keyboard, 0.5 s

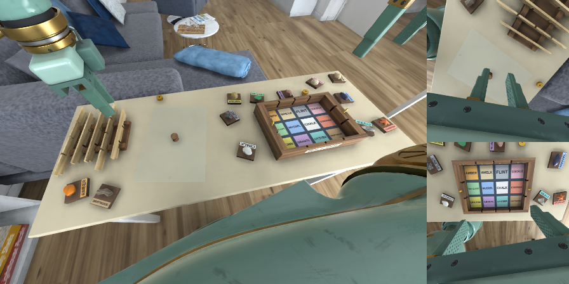R 337 143 312, 0 100 0, 92 0 40, 110. L -231 226 226, 1 100 0, -41 0 91, 30. Base. Camera 1228, 0 86 50, 100 0 0

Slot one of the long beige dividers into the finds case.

L> a94 f88 w39 q52
